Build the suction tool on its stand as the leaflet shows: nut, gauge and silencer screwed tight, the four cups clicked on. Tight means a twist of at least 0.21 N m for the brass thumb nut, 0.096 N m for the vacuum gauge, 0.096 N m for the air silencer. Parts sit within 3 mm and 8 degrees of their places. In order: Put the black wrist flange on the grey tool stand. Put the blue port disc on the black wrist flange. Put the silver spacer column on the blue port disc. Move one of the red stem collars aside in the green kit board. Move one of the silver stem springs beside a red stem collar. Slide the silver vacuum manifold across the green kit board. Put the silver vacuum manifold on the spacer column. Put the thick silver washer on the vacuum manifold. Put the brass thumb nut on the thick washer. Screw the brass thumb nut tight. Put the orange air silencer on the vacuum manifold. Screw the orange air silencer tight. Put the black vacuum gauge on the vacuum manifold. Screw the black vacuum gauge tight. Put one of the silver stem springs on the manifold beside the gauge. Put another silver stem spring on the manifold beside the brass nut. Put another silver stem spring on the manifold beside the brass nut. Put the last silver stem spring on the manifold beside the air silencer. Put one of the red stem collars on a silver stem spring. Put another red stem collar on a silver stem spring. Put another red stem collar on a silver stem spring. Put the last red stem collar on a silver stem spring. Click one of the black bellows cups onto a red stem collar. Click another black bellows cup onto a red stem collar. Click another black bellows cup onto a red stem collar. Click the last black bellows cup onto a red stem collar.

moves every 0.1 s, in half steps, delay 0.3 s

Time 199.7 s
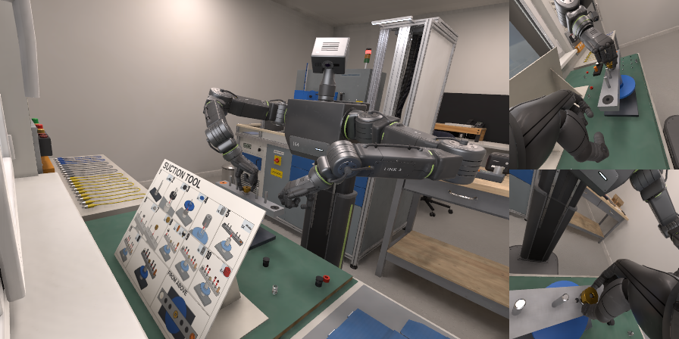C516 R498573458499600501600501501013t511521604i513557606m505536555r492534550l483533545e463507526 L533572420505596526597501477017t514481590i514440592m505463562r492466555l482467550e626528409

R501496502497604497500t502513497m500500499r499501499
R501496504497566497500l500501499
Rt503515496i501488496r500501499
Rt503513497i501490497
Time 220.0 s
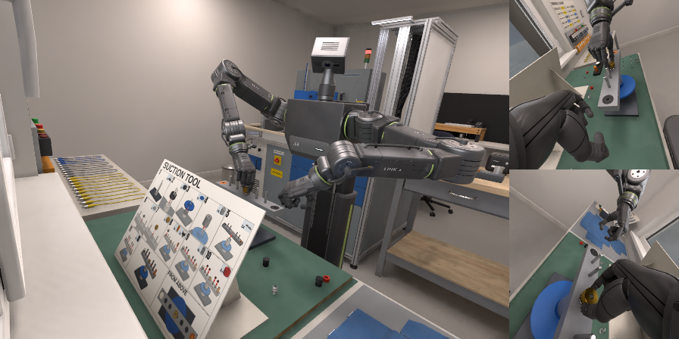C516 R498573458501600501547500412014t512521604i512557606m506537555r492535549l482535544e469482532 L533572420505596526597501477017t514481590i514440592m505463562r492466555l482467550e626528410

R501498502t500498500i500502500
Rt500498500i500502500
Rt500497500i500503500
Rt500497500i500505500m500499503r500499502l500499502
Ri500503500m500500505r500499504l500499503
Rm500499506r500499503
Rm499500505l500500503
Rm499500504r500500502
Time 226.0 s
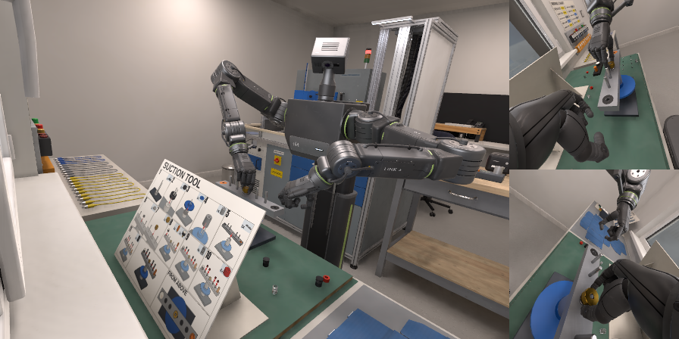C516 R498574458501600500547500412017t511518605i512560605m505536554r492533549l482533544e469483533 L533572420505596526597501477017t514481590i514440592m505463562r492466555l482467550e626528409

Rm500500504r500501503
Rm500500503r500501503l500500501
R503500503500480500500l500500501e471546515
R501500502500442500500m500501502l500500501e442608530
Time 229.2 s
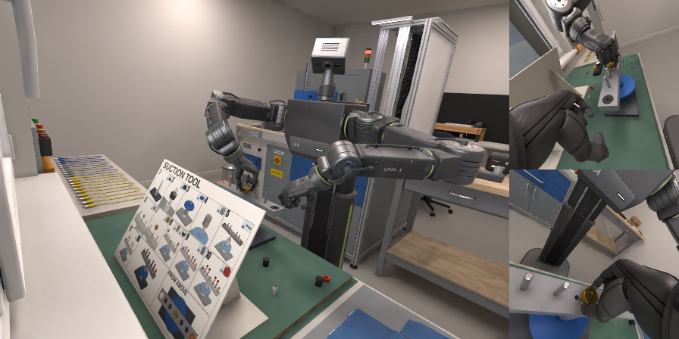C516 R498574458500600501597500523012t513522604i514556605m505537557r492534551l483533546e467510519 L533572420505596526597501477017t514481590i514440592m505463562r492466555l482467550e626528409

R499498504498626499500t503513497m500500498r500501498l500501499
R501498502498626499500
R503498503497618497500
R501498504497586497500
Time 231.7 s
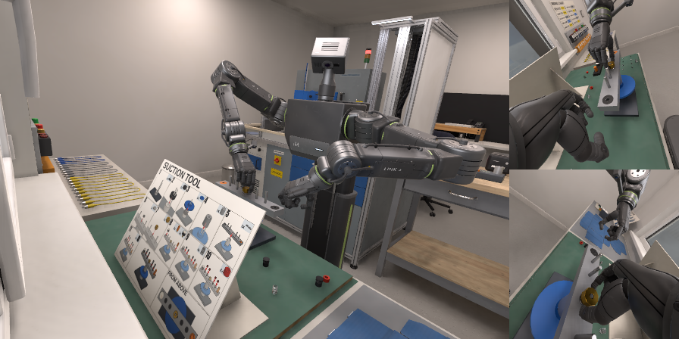C516 R498574458501600500547500412021t513516604i513563606m505537560r491534554l482533547e469483533 L533572420505596526597501477017t514481590i514440592m505463562r492466555l482467550e626528409

R496500505500394500500l501500501e444650514
R492498506498380499500l501500501
R496498505499376498500l500500501e504588449
R503498503499374498500l500500501
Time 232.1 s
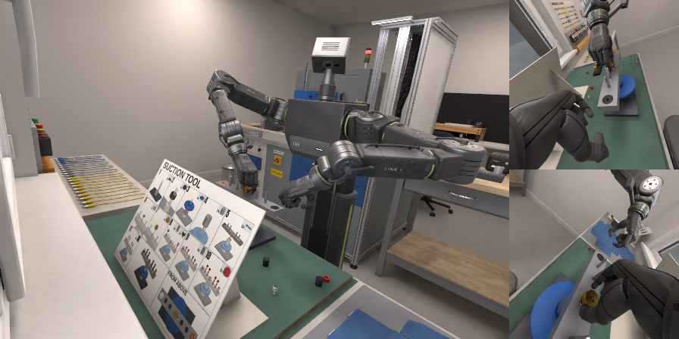C516 R499574457500600501567501426021t513516604i512563606m505537562r491534555l482533548e463492535 L533572420505596526597501477017t514481590i514440592m505463562r492466555l482467550e626528409

R506498502501374498500l500500501
R504496501501380498500e549514406
R502496501502414499500
R501496502502452501500
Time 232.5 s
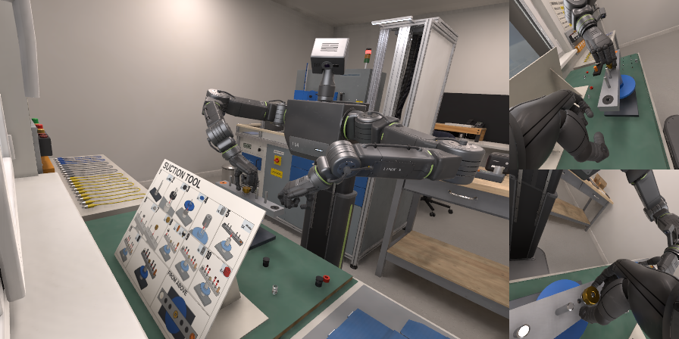C516 R498574458499600500597501478021t513516604i512563606m505537562r491534555l482533549e461509531 L532572420505596526597501477017t514481590i514440592m505463562r492466555l482467550e626528409

R501498502
hold
hold
hold
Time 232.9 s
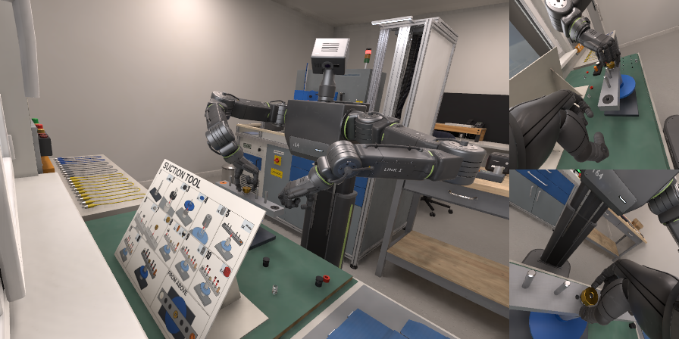C516 R498574458500600501595499532021t513516604i512563606m505537562r491534555l482533550e467511519 L533572420505596526597501477017t514481590i514440592m505463562r492466555l482467550e626528409

Rt500505500i500493500
Rt500510500
Rt500505500i500493499
Rt500501500
Rt500504499i501493498
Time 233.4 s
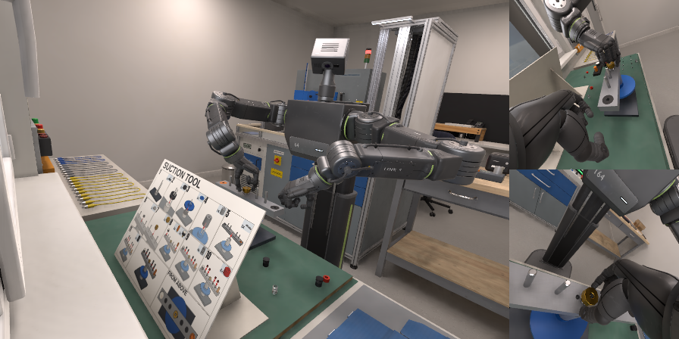C516 R498574458500600501594500533020t513517604i512562606m505537562r491534555l482533550e467511518 L533572420505596526597501477017t514481590i514440592m505463562r492466555l482467550e626528409

Rt501509497i502488497m500500498r500500498l500500498
Rt501514496i502485496m500500497l501500498
Rr500500497
Rm500500497l501501498
Rr500500498
R501498502498522499500m500500497r500500498l500500498
R499498502498558499500e476486541
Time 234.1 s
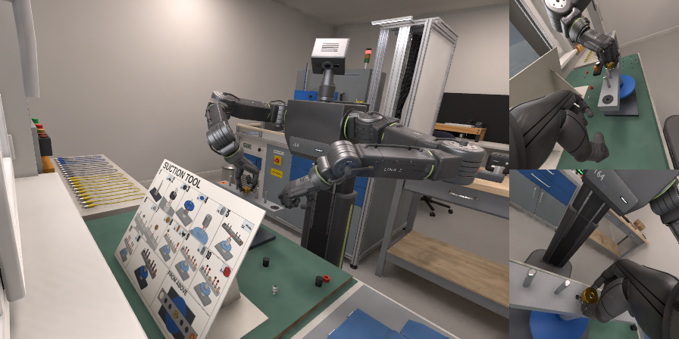C516 R498574458500600501594500533012t513522604i512556605m505537560r491534554l482533548e467511518 L533572420505596526597501477017t514481590i514440592m505463562r492466555l482467550e626528409

R499498504500594500500m500500497r500500498l500500498
R499498504500616500500e464464579
R499498504500624500500m500500498r500500498l500501498
R499498502498626499500
R499498502498626499500t502512497m500501498r500501498
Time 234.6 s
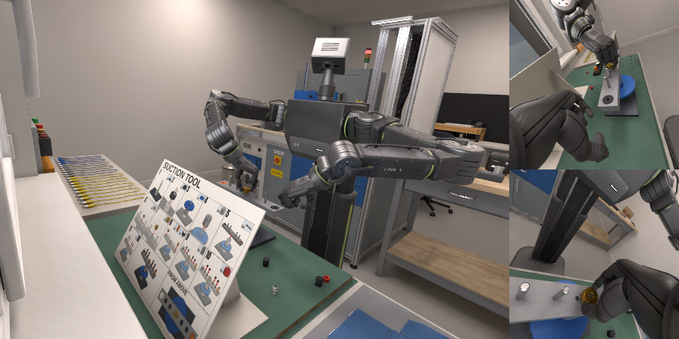C516 R498574458500600501599500516012t513522604i512556605m506537556r492534551l482534545e464509523 L533572420505596526597501477017t514481590i514440592m505463562r492466555l482467550e626528409

R502498501498626499500
R499498502497604497500
R499496504497566497500
hold
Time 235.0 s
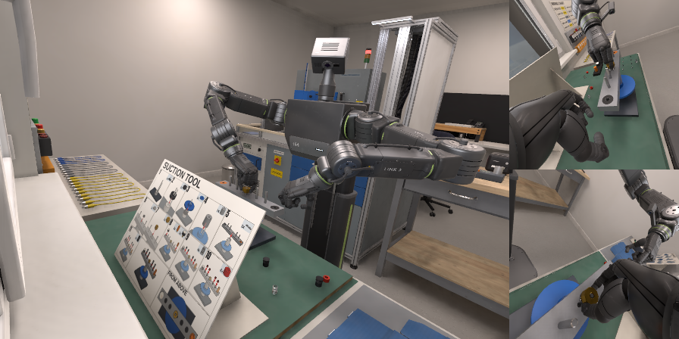C516 R498574458499600502581502442012t512522604i512556605m506537554r492534549l482535543e461500535 L533572420505596526597501477017t514481590i514440592m505463562r492466555l482467550e626528409

hold
hold
hold
Rt502510498i502490498r500501499
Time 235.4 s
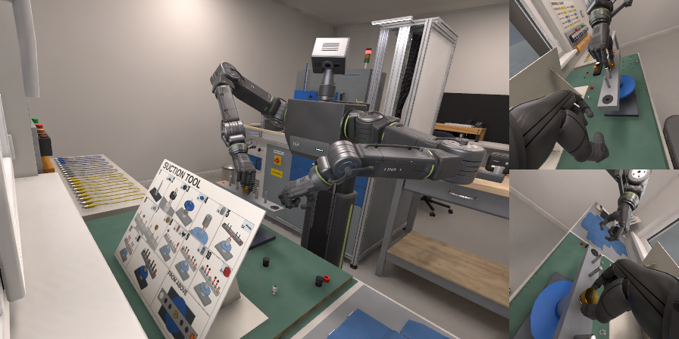C516 R498574458501600501547500412013t512521604i512555605m506538553r492535548l482535543e468484533 L533572420505596526597501477017t514481590i514440592m505463562r492466555l482467550e626528409

Rt500503499i500497499
Rt500499500i500501500r500499500
Rt500498500r500499501
Rt500498500i500501500
Rt500497500i500502500
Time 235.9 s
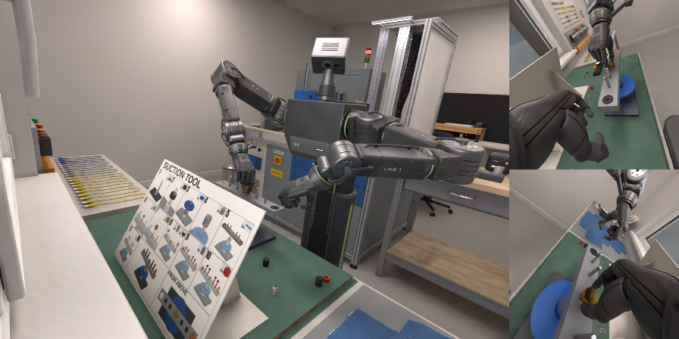C516 R498574458501600501546500411014t512520604i512557605m506538553r492535547l482535543e469483533 L533572420505596526597501477017t514481590i514440592m505463562r492466555l482467550e626528409

Rt500496500i500504500
Rt500497500
Ri500503500m500499504r500500502l500500501
Rm500498506r500500505l500499504
Rm500499507
Rm500500505r500499503l500499502
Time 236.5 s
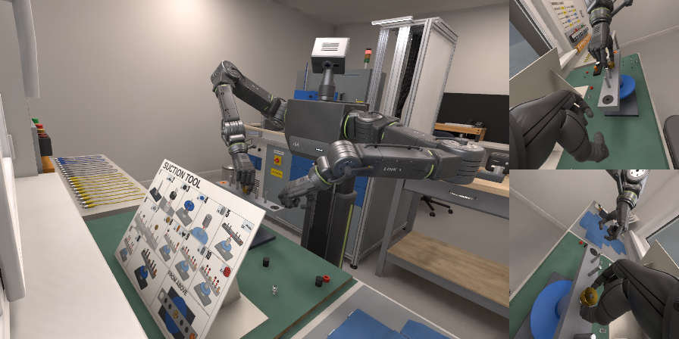C516 R498574458501600501546500411020t512516604i512561606m506538553r492534548l482535543e469483533 L533572420505596526597501477017t514481590i514440592m505463562r492466555l482467550e626528409

R501500502500494500500m500500504r500499502l500500501
R504500501500460500500r500500502l500500501e454578523
R501500502499422502500
R497500503500392500500l501499503e444650514
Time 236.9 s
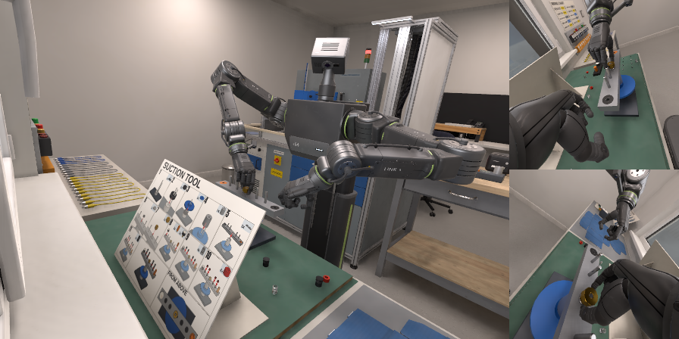C516 R498574458501600501546500411021t512516604i512562606m506536560r492534553l482534547e469483533 L533572420505596526597501477017t514481590i514440592m505463562r492466555l482467550e626528409

R495498505498380499500r500500501
R497498503499376498500l500500501e502594449
R503496503499374498500l500500501
R503498503501374498500e537544411
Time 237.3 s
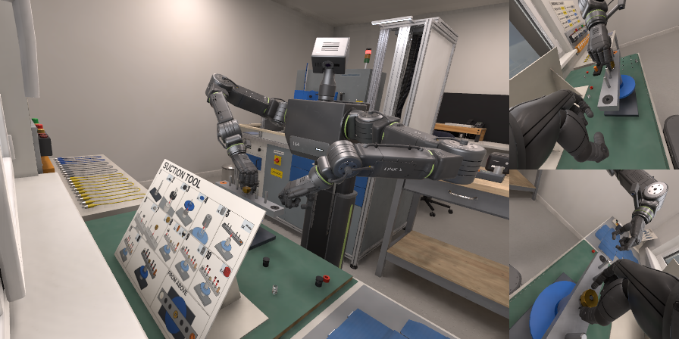C516 R499574457499600501567501426021t512516604i512563606m506536562r492534555l482533548e461498536 L533572420505596526597501477017t514481590i514440592m505463562r492466555l482467550e626528409

R503498503501380498500e549514406
R501498502502414499500
hold
hold
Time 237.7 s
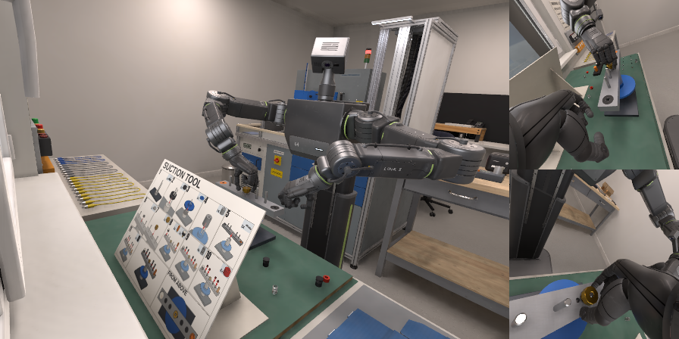C516 R498574458499600500600501495021t512516604i512563606m506536562r492534555l482533550e462511527 L533572420505596526597501477017t514481590i514440592m505463562r492466555l482467550e626528409

R501498504499496502500
hold
hold
hold
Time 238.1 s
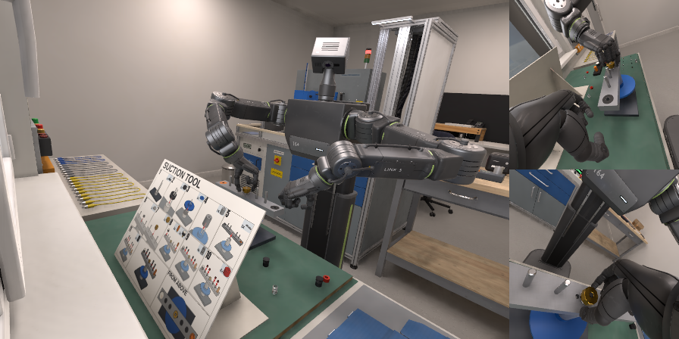C516 R498574458500600501595499532021t512516604i512563606m506536562r492534556l482533550e467511518 L533572420505596526597501477017t514481590i514440592m505463562r492466555l482467550e626528409

Rt500505501i500494500
Rt500510501
R501500504t500507500i500494500
Rt500506500i500498500
Rt501504499i501494499l500500499
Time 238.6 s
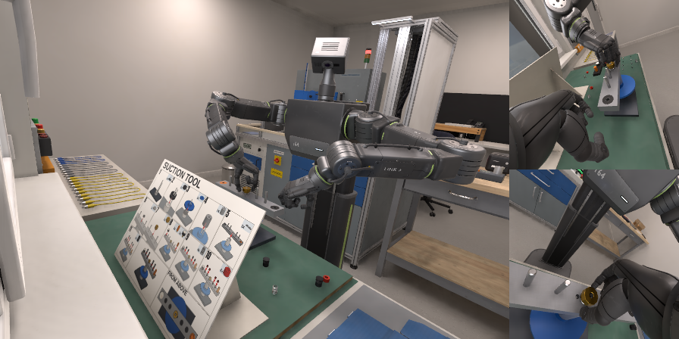C516 R498574458500600501595500532020t512516604i512562606m506536562r492534556l482533550e467511518 L533572420505596526597501477017t514481590i514440592m505463562r492466555l482467550e626528409

Rt502510497i502489497m500501498r500500498l500500498
Rt502514495i503485495m500500497l501500498
Rt501515496i502485496r500500497l501500498
Rm500500497l501500498
Rr500500498
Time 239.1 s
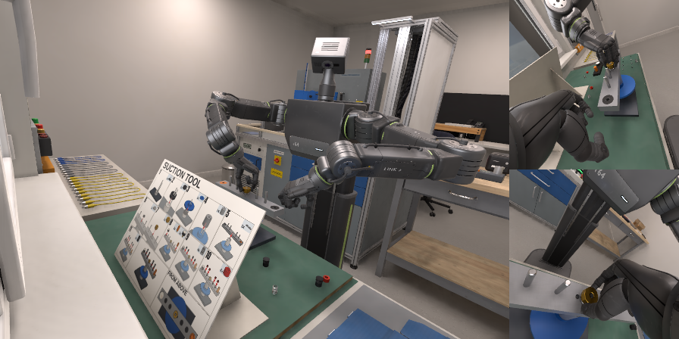C516 R498574458500600501595500532013t512521605i512558606m506536562r492534555l482533550e467511518 L533572420505596526597501477017t514481590i514440592m505463562r492466555l482467550e626528409

R501498504500520500500m500500497r500500498l500500498e495490509
R501498502500558500500
R499498502500594500500t502515496m500500497r500500498l500500498
R499498504500616500500e464466579
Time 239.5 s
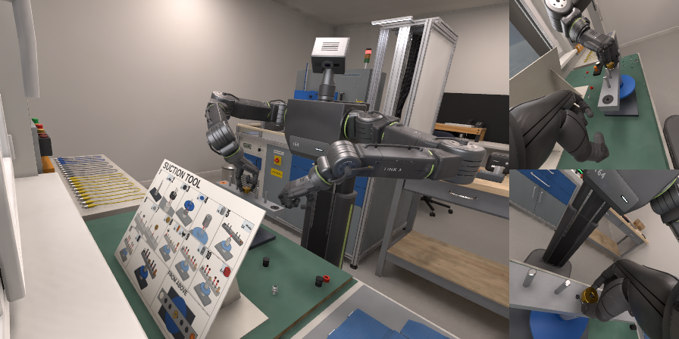C516 R498574458500600501595500532012t512522605i513557605m506537558r492534552l483533547e467511518 L533572420505596526597501477017t514481590i514440592m505463562r492466555l482467550e626528409

R499498504498624499500m500500498r500500498l500501498
R499498504498626499500e478450573
R501498502498626499500m500501499r500501498
R504498501499624498500e534378511
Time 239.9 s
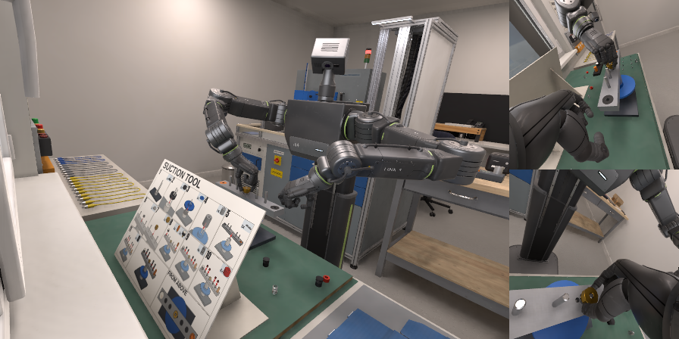C516 R498574458499600501600501491012t511522605i513556605m506537555r492533550l482533545e463508527 L533572420505596526597501477017t514481590i514440592m505463562r492466555l482467550e626528409

R501498502497604497500
R501498504497566497500
R499498504t505515496i502488496r499501499l500501499
hold
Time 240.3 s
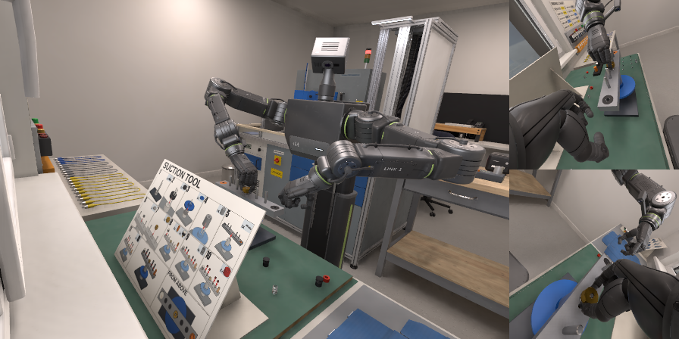C516 R498574458499600502570502428012t511522605i513556605m506537553r492534548l482534544e462496536 L533572420505596526597501477017t514481590i514440592m505463562r492466555l482467550e626528409

hold
hold
hold
hold
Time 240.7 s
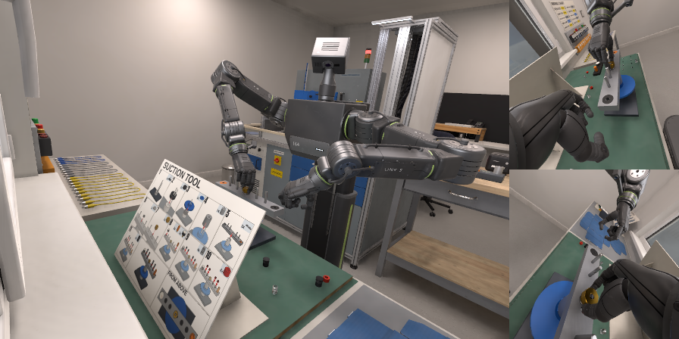C516 R498574458501600500547500411012t511521605i513556605m506537553r492535547l482535543e469483533 L533572420505596526597501477017t514481590i514440592m505463562r492466555l482467550e626528409

Rt502508498i501493498
Rt500501500i500501500
Rt500499500
Rt500498500i500501500
R501498502t500498500i500502500
Rt501497500i500503500
Rt501496500i500504500m500499503r500499503l500500502
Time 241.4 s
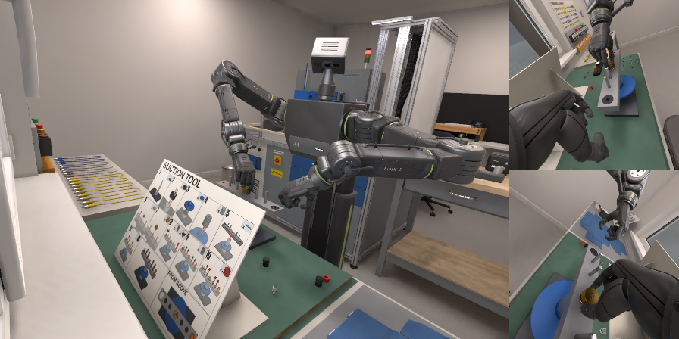C516 R498574458501600500547500412015t512520605i513558605m506537553r491535547l482535543e469482532 L533572420505596526597501477017t514481590i514440592m505463562r492466555l482467550e626528409

Rm500500505l500499503
Rt500498500r500499506l500498505
Rm499500505
Rm499500504l500500503
Rm500499504r500500502l501500501
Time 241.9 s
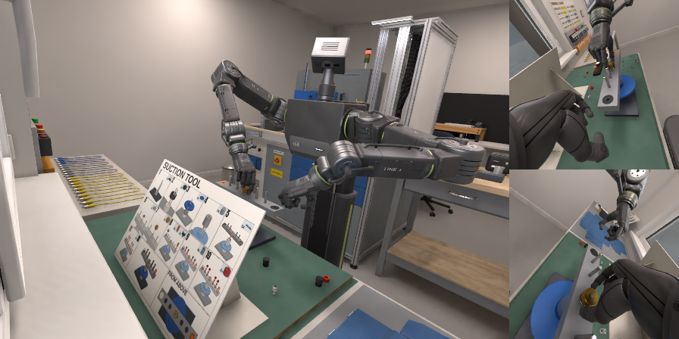C516 R498574458501600500547500412020t512516605i513562605m506537556r491534549l482534544e469482532 L533572420505596526597501477017t514481590i514440592m505463562r492466555l482467550e626528409

R503500503500478500500m500500502r500500502l501500501
R503500503499442502500
R499500504499406502500l500500501e434650528
R492500506500386500500l500500501e459640499
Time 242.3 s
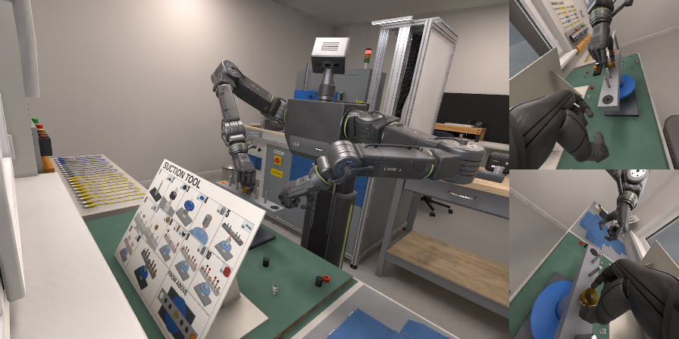C516 R498574458501600500547500412021t512516605i513562605m505537561r491534554l482533549e469482532 L533572420505596526597501477017t514481590i514440592m505463562r492466555l482467550e626528409

R495498505501378498500e489610464
R501498502499374496500
R506498502499374498500e529556417
R504498501501374498500e545528405
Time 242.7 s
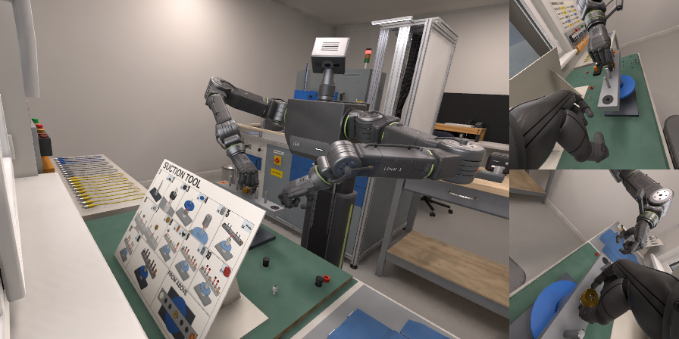C516 R498574458499600501578502438021t512516605i513563605m505537562r491534555l482533550e460501536 L532572420505596526597501477017t514481590i514440592m505463562r492466555l482467550e626528409

R504498501501396498500e549498414
R502496501500434500500
hold
hold
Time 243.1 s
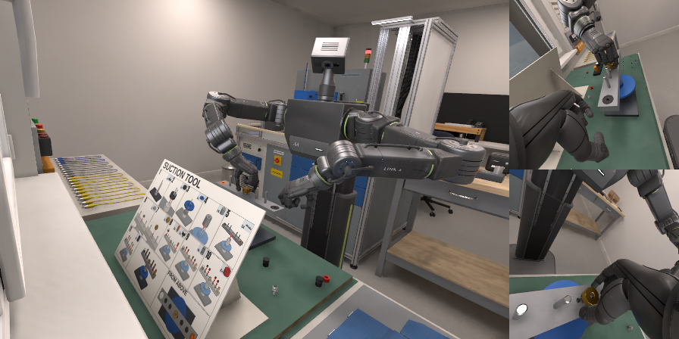C516 R498574458500600500600500504021t512516605i513563605m505537562r491534555l482533550e463512525 L533572420505596526597501477017t514481590i514440592m505463562r492466555l482467550e626528409

hold
hold
R501500502t500503500i499498500
Rt500506500i499492500
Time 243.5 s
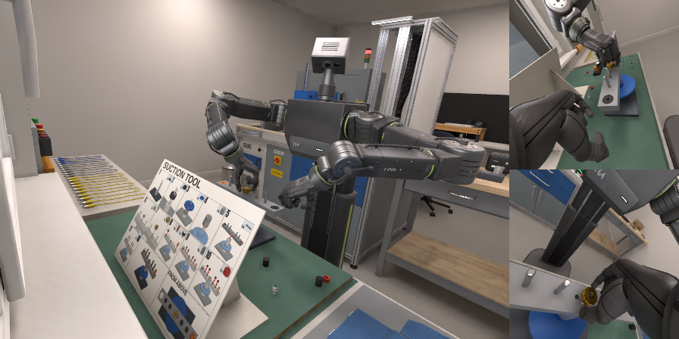C516 R498574458500600500595500532021t512516605i513563605m505537562r491534555l482533550e467510518 L533572420505596526597501477017t514481590i514440592m505463562r492466555l482467550e626528409

R501500504
R499500504500498500500t500505500
R499500504t500502499
Rt501507498i501492498m500500499r500500499l500500499
